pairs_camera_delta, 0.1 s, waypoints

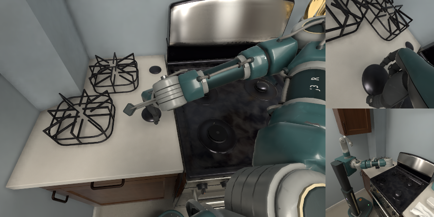R -44 17 590, 0 62 79, -45 -70 55, 48, tips 15 4 124, 15 89 125, 6 45 63, -10 43 56, -22 42 51. Base. Head -31 52. Camera 553, 0 -61 -79

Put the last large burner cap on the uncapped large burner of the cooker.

position x=+77 y=-12 z=-4 rotation rx=+0.2 ry=-2.0 rz=-2.6 grip=-15 thumb thumb_x=+0 thumb_y=+12 thumb_z=+0 index index_x=+1 index_y=-12 index_z=+0 middle middle_x=+0 middle_y=-1 middle_z=+0 ring ring_x=+0 ring_y=+0 ring_z=+0 little little_x=+0 little_y=+0 little_z=+1 | base forward=+0 left=+0 turn_left=+0.0 | head pan=+0.5 tilt=+0.0
